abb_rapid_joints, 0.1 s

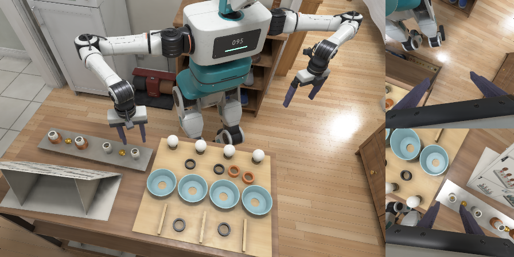R joints 87 105 -82 121 -87 93 28, 282 -482 139, 0 0 -100, -20 -98 0, 62. L joints 99 64 -89 129 -82 94 -115, 345 250 162, 0 0 -100, 0 100 0, 128. Torso joints 308. Base. Camera 865 -495 935, -55 25 -79, 37 93 3
T_ROB_R: MoveAbsJ [86.6,105.0,-82.2,121.1,-87.0,93.5,27.9], vmax, fine, tool0;
T_ROB_R: g_MoveTo 62.1;
T_ROB_L: MoveAbsJ [99.0,64.5,-89.5,129.0,-81.6,94.2,-115.0], vmax, fine, tool0;
T_ROB_L: g_MoveTo 128.0;
Set_torso [307.8];
Set_base [0.0,0.0,0.0];

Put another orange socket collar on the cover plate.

T_ROB_R: MoveAbsJ [85.2,97.0,-81.1,123.4,-87.3,93.3,34.7], vmax, fine, tool0;
T_ROB_L: MoveAbsJ [99.0,64.5,-89.5,129.0,-81.5,94.2,-115.1], vmax, fine, tool0;
